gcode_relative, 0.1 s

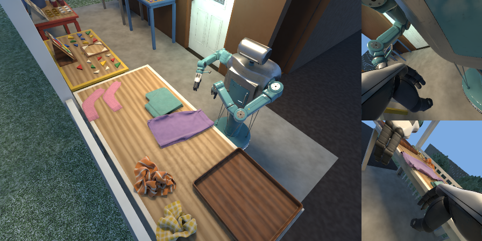R 305 -333 814, 15 13 -98, 87 45 19, 38, tips 15 20 124, 21 73 125, 4 73 125. L 266 -149 843, 0 0 -100, 55 83 0, 38, tips 15 -20 124, 21 -73 125, 4 -73 125. Base. Camera 1276 623 1970, -41 -49 -77, -80 60 4

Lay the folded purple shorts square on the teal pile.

T1 G91 G1 X11.1 Y2.9 Z-1.6 A0.0 B0.0 C0.0 S42.3
T1 M100 (thumb) -0.1 -2.7 0.0
T1 M100 (index) 0.0 2.9 0.0
T1 M100 (middle) 0.0 2.9 0.0
T2 G91 G1 X11.1 Y6.9 Z1.6 A0.0 B-0.1 C2.0 S41.3
T2 M100 (thumb) -0.1 1.7 0.0
T2 M100 (index) 0.0 -2.7 0.0
T2 M100 (middle) 0.0 -2.5 0.1
